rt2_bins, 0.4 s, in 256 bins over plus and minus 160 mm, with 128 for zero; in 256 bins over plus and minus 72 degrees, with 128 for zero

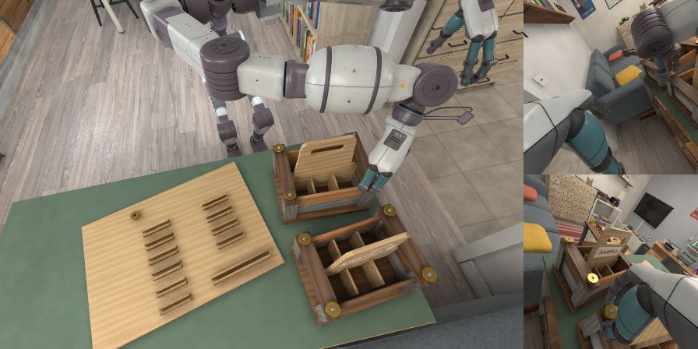R 867 202 913, 0 0 -100, 49 -87 0, 42, tips 21 28 153, 33 90 154, 9 91 154. L 679 498 1046, 0 1 -100, -100 -1 0, 119, tips 21 14 152, 30 -130 154, 6 -130 154. Camera 1088 -155 1523, -49 11 -86, 34 94 -7

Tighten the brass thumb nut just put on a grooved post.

0 125 127 128 128 128 179 168 128 128 128 128 127 128 128 127 128 128 128 128 128 128 128 0 128 128 128 128 128 128 128 128 128
